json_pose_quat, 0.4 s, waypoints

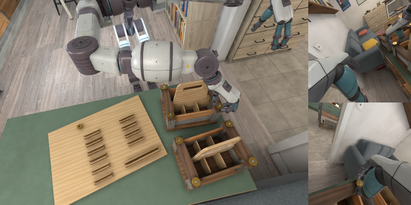R 865 201 911, 1 2 -100, 83 55 2, 19, tips 17 37 153, 34 73 154, 9 78 155. L 679 498 1046, 0 1 -100, -100 -1 0, 119, tips 21 14 152, 30 -130 154, 6 -130 154. Camera 1088 -155 1523, -49 11 -86, 34 94 -7
{"right": {"position": [0.865, 0.201, 0.911], "rotation": [0.002, 0.473, 0.881, 0.012], "gripper": 0.019, "thumb": [0.017, 0.037, 0.153], "index": [0.034, 0.073, 0.154], "middle": [0.009, 0.078, 0.155]}, "left": {"position": [0.679, 0.498, 1.046], "rotation": [0.003, -0.709, 0.705, 0.001], "gripper": 0.119, "thumb": [0.021, 0.014, 0.152], "index": [0.030, -0.130, 0.154], "middle": [0.006, -0.130, 0.154]}}

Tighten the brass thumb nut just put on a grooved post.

{"right": {"position": [0.868, 0.200, 0.914], "rotation": [0.007, 0.711, 0.703, 0.012], "gripper": 0.003, "thumb": [0.026, 0.063, 0.145], "index": [0.032, 0.066, 0.152], "middle": [0.008, 0.062, 0.148]}, "left": {"position": [0.680, 0.498, 1.046]}}
